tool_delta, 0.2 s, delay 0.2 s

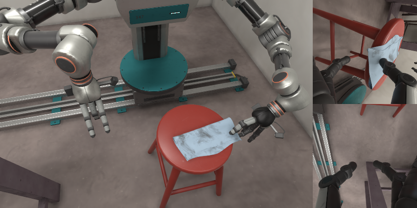R -209 562 390, -1 100 0, 34 0 -94, 35, tips 0 -27 145, 23 103 129, 0 25 147, -23 103 129. L 317 700 369, -72 65 -26, -61 -76 -22, 62, tips 0 41 145, 23 -103 129, 0 -39 147, -23 -103 129. Base. Camera 1135, 0 81 59, 100 0 0

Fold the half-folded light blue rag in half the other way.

R500500500500500500501t500500500i500500500m500500500r500500500 L499527497500499500501t500500500i500500500m500500499r500500500 B500500500
